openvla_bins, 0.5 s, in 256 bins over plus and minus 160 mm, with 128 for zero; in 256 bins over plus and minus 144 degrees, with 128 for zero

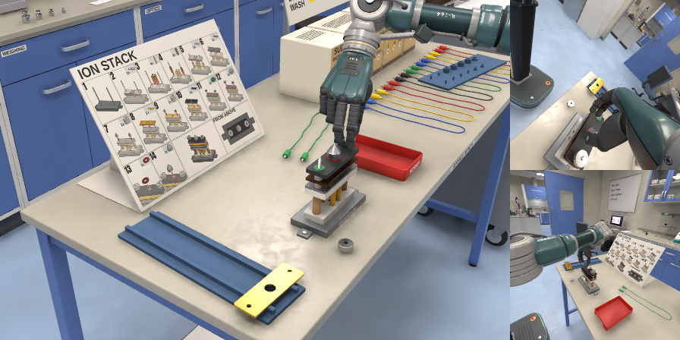R 170 -64 1023, 0 87 50, -43 45 -78, 36, tips 15 21 124, 24 72 125, 6 72 125, -10 40 66, -21 39 60. Base. Camera 636, 0 -87 -50

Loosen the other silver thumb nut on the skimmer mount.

131 116 170 128 170 152 96 128 128 128 128 128 128 128 128 128 128 128 128 128 128 128 128 128 128
